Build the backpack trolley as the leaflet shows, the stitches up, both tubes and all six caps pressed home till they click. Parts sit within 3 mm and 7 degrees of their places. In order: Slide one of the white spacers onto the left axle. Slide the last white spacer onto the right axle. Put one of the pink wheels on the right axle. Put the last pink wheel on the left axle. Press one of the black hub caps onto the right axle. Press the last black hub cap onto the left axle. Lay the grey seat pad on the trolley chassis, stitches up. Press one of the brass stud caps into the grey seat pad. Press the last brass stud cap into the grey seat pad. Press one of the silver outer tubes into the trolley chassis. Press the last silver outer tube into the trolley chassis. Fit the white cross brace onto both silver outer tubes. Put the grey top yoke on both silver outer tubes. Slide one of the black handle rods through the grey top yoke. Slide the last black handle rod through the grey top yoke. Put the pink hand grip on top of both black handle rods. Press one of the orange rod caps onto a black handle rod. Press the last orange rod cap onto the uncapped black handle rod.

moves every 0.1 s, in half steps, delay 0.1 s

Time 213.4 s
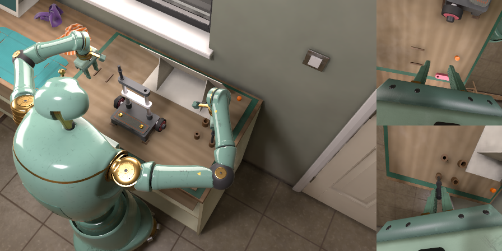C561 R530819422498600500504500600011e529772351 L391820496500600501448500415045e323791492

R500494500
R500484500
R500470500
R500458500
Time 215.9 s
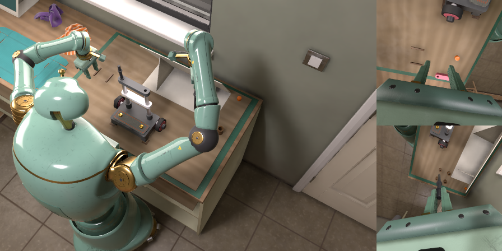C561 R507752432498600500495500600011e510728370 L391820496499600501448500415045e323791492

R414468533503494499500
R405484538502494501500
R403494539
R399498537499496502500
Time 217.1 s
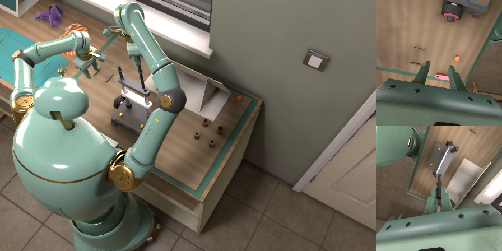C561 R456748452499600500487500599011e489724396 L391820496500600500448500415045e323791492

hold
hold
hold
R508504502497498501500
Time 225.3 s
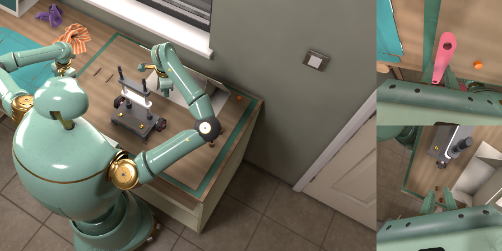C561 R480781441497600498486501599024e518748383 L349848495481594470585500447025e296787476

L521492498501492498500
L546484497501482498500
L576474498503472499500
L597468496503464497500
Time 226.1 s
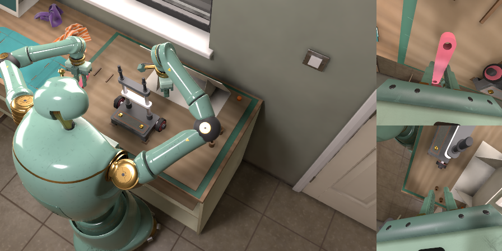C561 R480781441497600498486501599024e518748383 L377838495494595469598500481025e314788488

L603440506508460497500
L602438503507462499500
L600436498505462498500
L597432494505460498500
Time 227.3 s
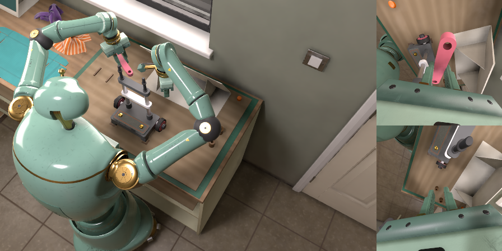C561 R480781441497600498486501599024e518748383 L433792489520597487579491560025e355758494

L545406450500468485500
L536412437498470486500
L522422420492476490500
L509436405485480495500
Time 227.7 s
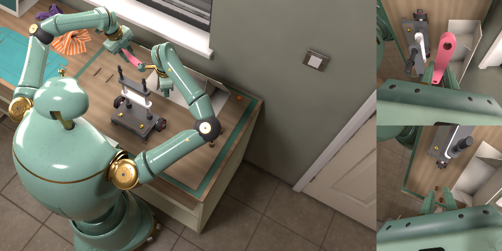C561 R480781441497600498486502599024e518748383 L443773478532594494562484577025e359745489

L497452397481484502500
L490468398479488508500
L489488422482492510500
L491504452489496506500
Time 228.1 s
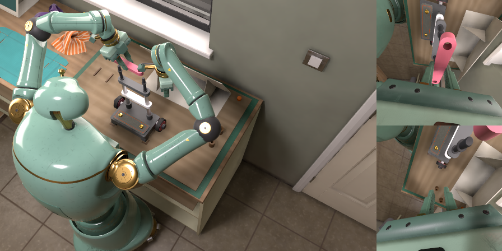C561 R480781441497600498486501599024e518748383 L442764457532594485553496585025e361737484

L494512480494500504500
L495512496
L497508501
hold
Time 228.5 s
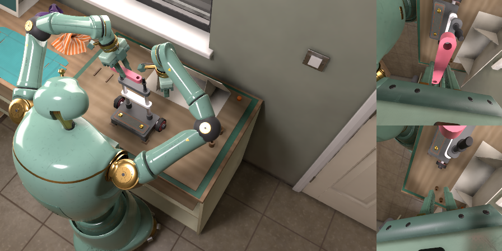C561 R480781441497600498486501599024e518748383 L442766453530594482552500585025e361738484

hold
hold
L504504506
L509508513498500499500
L515510525
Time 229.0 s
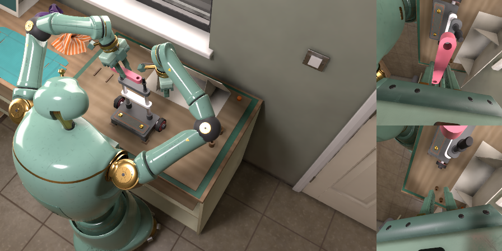C561 R480781441497600498486501599024e518748383 L442767454530594482553500585025e362739485

L517512530
L512516521e502512505
L507516510501500498500e496508505
L502514501
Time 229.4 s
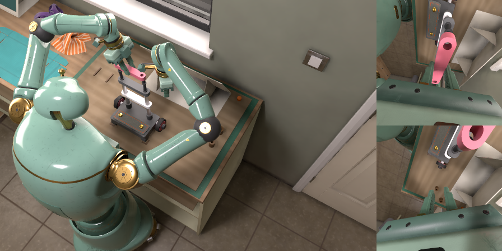C561 R480781441497600498486501599024e518748383 L445770459530594481553501585025e363741486

L500510500
hold
hold
hold
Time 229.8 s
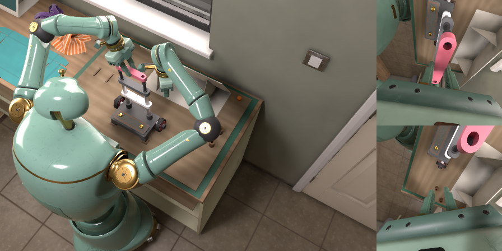C561 R480781441497600498486501599024e518748383 L445772459530593481553500585025e363742487

L499508497
L497518497
L498522499
L497518501
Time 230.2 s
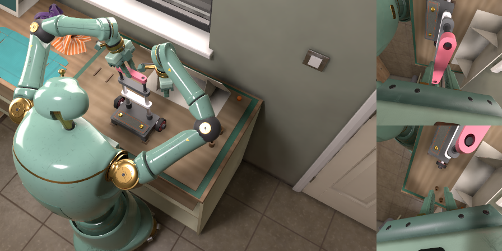C561 R480781441497600498486501599024e518748383 L445775459530593481553500585025e362743487

L498512499
L498508499
hold
hold
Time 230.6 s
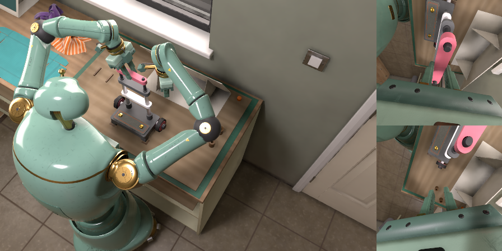C561 R480781441497600498486501599024e518748383 L445777459530593481553500585025e362745488

L501500498
hold
L501500498500500500514
L501500498500500500513
hold
L498498499
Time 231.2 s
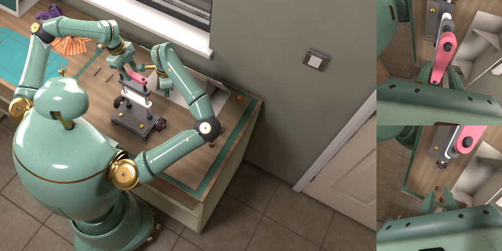C561 R480781441497600498486501599024e518748383 L445777459530594481553500585038e362745488

L498496499
L498484499
L500468500
L499452506502500496500
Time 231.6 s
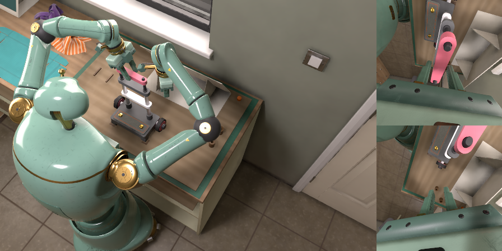C561 R480781441497600498486501599024e518748383 L445776459530594481553500585038e362744488

L500446520506502496506
L499462550515506491500
L500488577522510486500
L487516591525514485500
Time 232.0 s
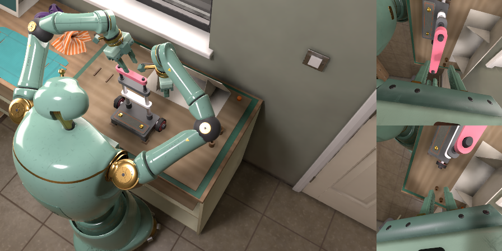C561 R480781441497600498486501599024e518748383 L445767467534593487555492583044e360742487

L471536588524518491500
L450556565516520499500
L433570540506522505500
L423580520500522509500
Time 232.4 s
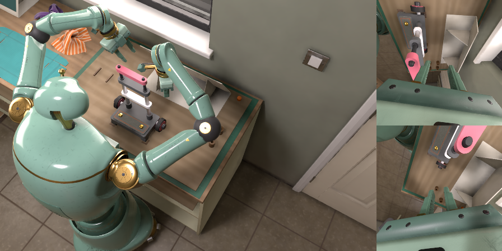C561 R480781441497600498486501599024e518748383 L438776483537593494565478573044e350753493

L422584508497520512500
L423584500495518511500
L423584495495518511500
L421584495496518509500
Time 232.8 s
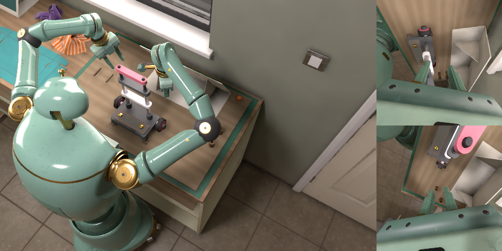C561 R480781441497600498486501599024e518748383 L424791484531594489575484564044e339762495

L420584496494520508500
L422582497495520506500
L426584494493520506500
L429588492493518506500
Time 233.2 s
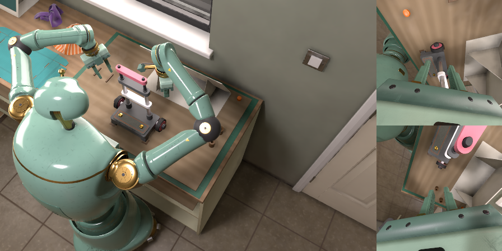C561 R480781441497600498486501599024e518748383 L407809484524595482584489554044e325773493

L430590490491518505500
L429588487489518504500
L426584484489518504500
L424582483493516506500
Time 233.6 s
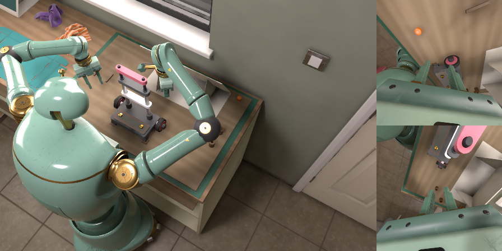C561 R480781441497600498486501599024e518748383 L391830482518594471591496541044e309785486

L425578481496514505500
L437562484498510504500
L454542490498508504500
L478522496
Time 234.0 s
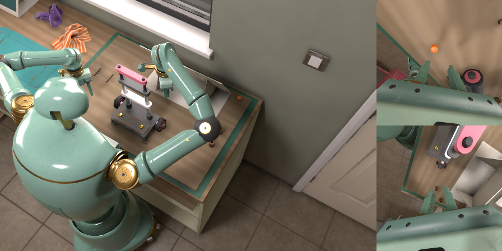C561 R480781441497600498486501599024e518748383 L377844478512594467595499533044e300787480

hold
hold
L498498499
L498500499
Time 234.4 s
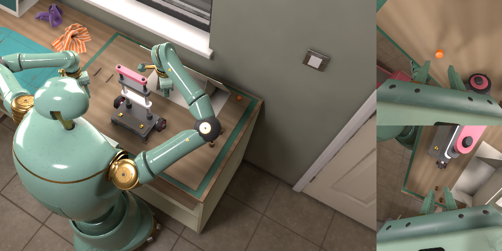C561 R480781441497600498486501599024e518748383 L375846478511594466595500531044e300787479

L497510497
L498522495
L496534494
L496538494
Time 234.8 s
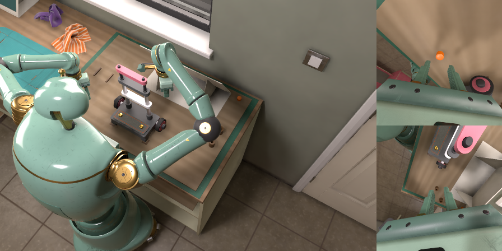C561 R480781441497600498486501599024e518748383 L374851477511594466595500531044e300789479

L497534497
L499526497
L501520498
L501514498
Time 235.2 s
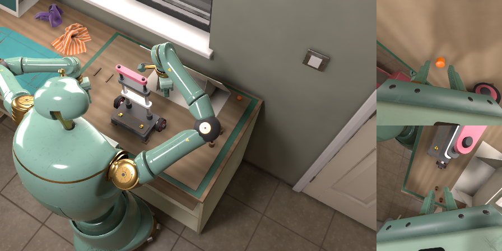C561 R480781441497600498486501599024e518748383 L374857477511594466595500531044e300791479

L500506500
hold
hold
L500500500500500500460
L500500500500500500460
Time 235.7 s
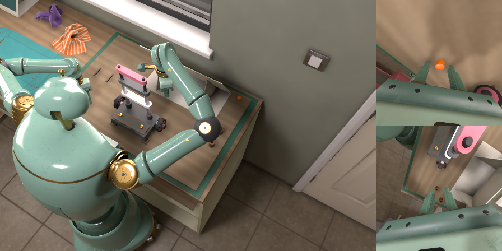C561 R480781441497600498486501599024e518748383 L374858477511594467595500531044e300791479

L501498498500500500464
L499498497
L498494499
L498488499
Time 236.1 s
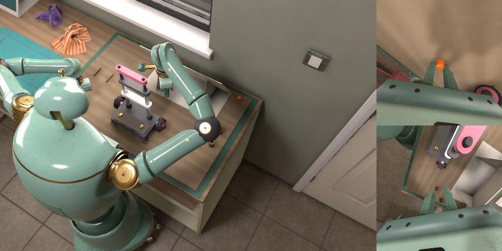C561 R480781441497600498486501599024e518748383 L374858477511594466595500531021e300791479

L500474500
L499460497
L499456497
L499466497500500500500
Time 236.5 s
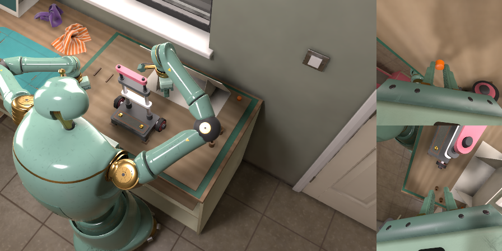C561 R480781441497600498486501599024e518748383 L374852477511594467595500532021e299789478

L498480499
L498490499
L500496500
hold
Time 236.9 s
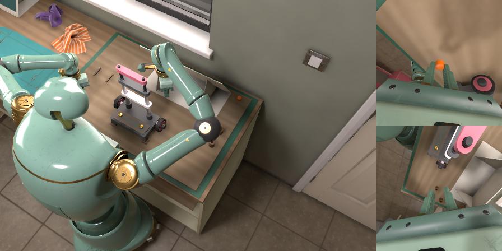C561 R480781441497600498486501599024e518748383 L374848477511594467595500531021e298788478

hold
L513482500498492499500e506490507
L530460501498484499500
L547434502498476499500
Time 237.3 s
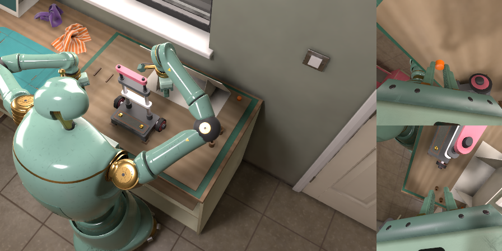C561 R480781441497600498486501599024e518748384 L377844477513593467593500537021e300786480

L556418502499472497500
L562410504503468495500
L563408507504468495500
L564408505504468495500
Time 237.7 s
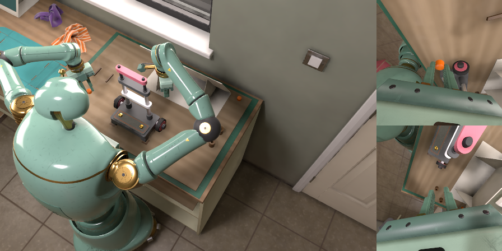C561 R480781441497600498486501599024e518748384 L389826478522593472583497556021e306782485

L563408502503470495500
L561406502503470495500
L557404500502472496500
L556406497499472497500
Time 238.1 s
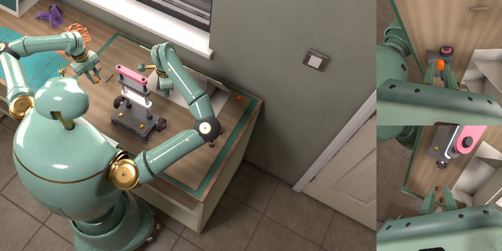C561 R480781441497600498486501599024e518748384 L400809478529593479570494571021e314776489

L557406495500470496500
L556404497503470495500
L555404499504470491500e543434502
L559406501505470489500
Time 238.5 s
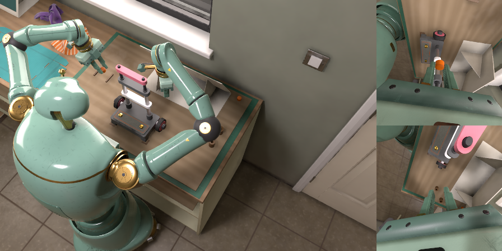C561 R480781441497600498486501599024e518748384 L414787478537592488551491585021e327761492

L563410498505468489500
L562416485501468494500
L560424470496468500500
L550442453490474508500
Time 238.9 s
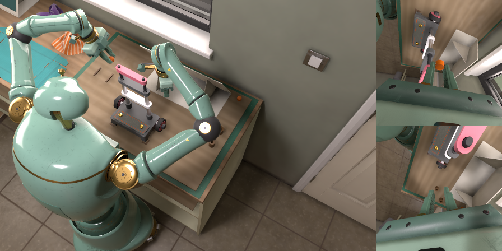C561 R480781441497600498486502599024e518748384 L427769475541591497530489595021e339747490

L540462446484480515500
L526486459486488511500
L513504477493494506500
L502512490497498503500
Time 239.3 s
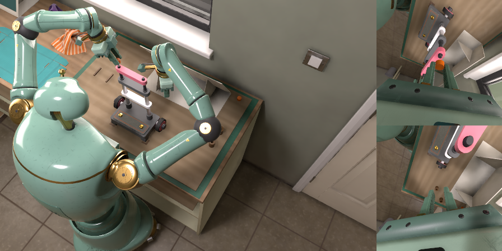C561 R481781441497600498486501599024e518748383 L433765467535594494520499598021e349739486

L499512497
hold
hold
hold
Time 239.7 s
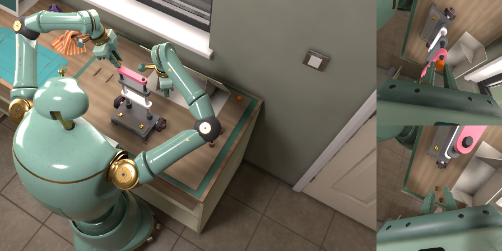C561 R480781441497600498486501599024e518748383 L433767467534594493520500598021e349739486

L497508503
L494518504497500501500
L496520505
L497516501
L498510499
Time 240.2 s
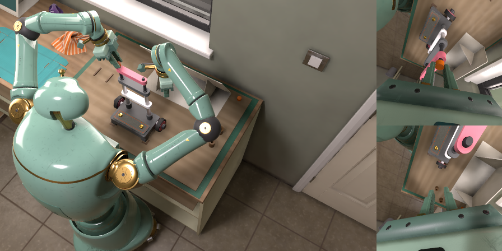C561 R480781441497600498486501599024e518748383 L433770468533594492520501598021e348742488

L498508499
hold
hold
hold
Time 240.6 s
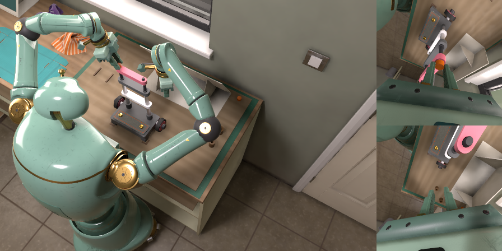C561 R480781441497600498486501599024e518748383 L432772468533594492520501598021e348742488

L500502500
L500504500
L500508500
L501510498
L501512498
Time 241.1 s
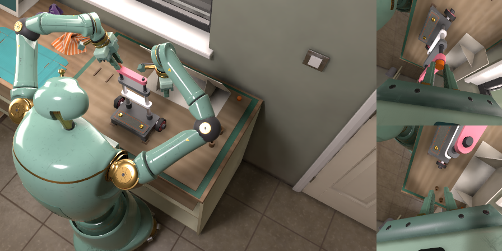C561 R480781441497600498486501599024e518748383 L432772468534594492520501598021e348743488

L503514499
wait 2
L502512501
L502508501
L500504500
L498498499
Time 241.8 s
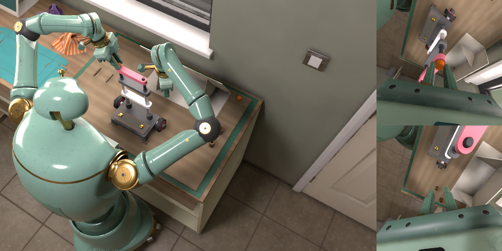C561 R480781441497600498486501599024e518748383 L433772468534594492520501598021e348743488

L498496499
L498492499
hold
hold
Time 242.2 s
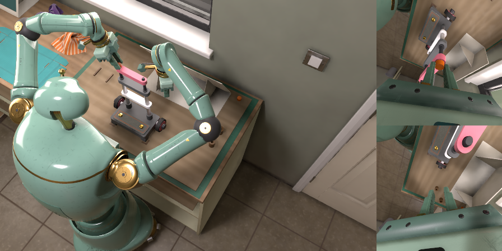C561 R480781441497600498486501599024e518748383 L433771468534594492520501598021e348742488

hold
L500502500
L500506500500502500514
L500504500500502500513
hold
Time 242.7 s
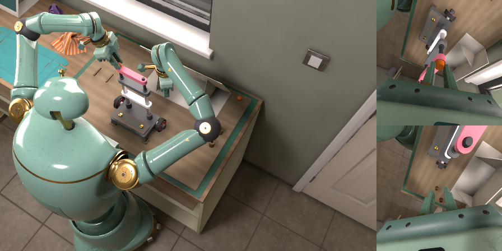C561 R480781441497600498486501599024e518748383 L433772468534594491521502598035e348743488

hold
R503500499500500500520 L499498497
R522500499503496497500 L501486498
R547500502505490494500 L502472501
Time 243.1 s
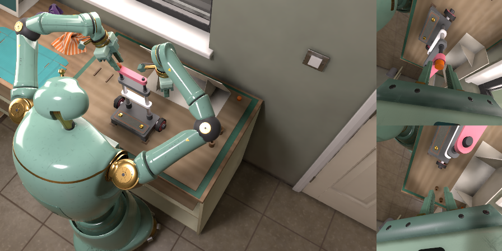C561 R481781441497600498486501599044e518748382 L433772468533594491521502598034e348742488

R580500504509484491500 L506458505
R603500506511480490500 L515454516
R616498507513480486500 L531466538
R619498509513480486500 L545488560
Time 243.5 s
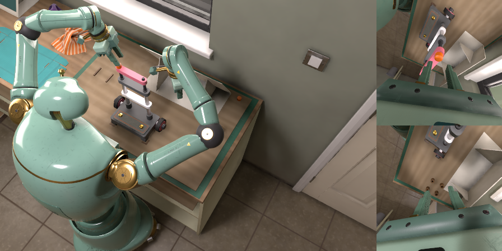C561 R499781442503600505474496596044e521748374 L435763470533594491521502598034e352739486

R617498508513478486500 L546518567
R617500508513478486500 L543544559
R617498508514478484500 L532564545
R617498510514478484500 L520572533
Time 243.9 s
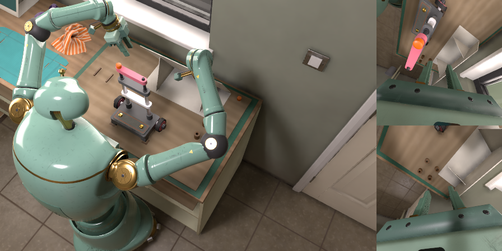C561 R523781444510598515459491591044e523750367 L444768483533594491521502598034e360745488

R615496509514480484500 L511558523
R615494509513480486500 L508536512
R616496507515478487500 L505516504
R616500507516478485500
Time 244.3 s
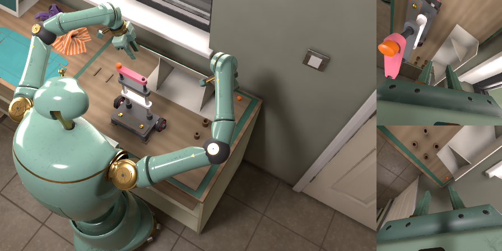C561 R547781447516595526444487582044e525753365 L447779488533594491521502598034e361750491

R609506508514478484500
R597512514514480484500
R578526523514480484500
R558542531514478484500
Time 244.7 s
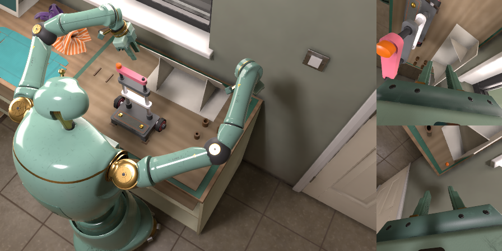C561 R569783449520590538431486571044e526758368 L447779488533594491521501598034e361751491

R534562542514478484500
R512576550515478487500
R496588556515478487500
R488594559515480487500
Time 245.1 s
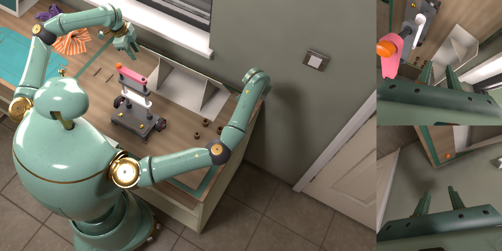C561 R575797458522585549419487558044e528768370 L447779488533594491521501598034e361751491

R484598559515480487500
R484598559515478487500
R485598561515476487500
R484596563515478487500
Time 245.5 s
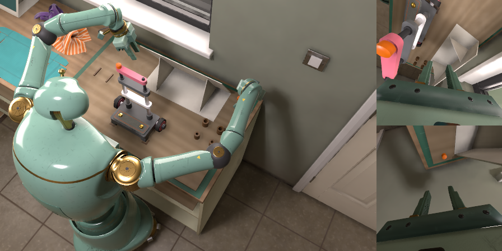C561 R573817470521578559410491543044e528780373 L447779488533594491521501598034e361750491

R484596563515478487500
R484596559515478487500
R485590552514480489500
R486576544513484491500
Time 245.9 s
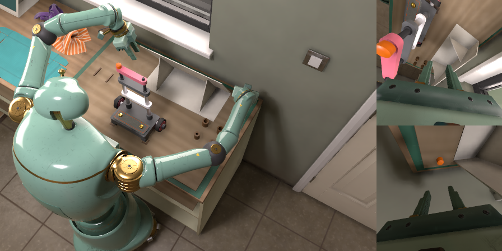C561 R570837483517570569404496528044e523793382 L447779488533594491521501598034e361750491

R489552533510490493500
R490532522505494494500
R493514510 L498498499
hold
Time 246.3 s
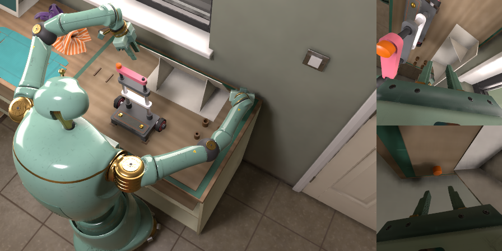C561 R568847489515565574402500521044e520798387 L447779488533594491521501598034e361750491

R500500500502500501500
hold
hold
R496510498
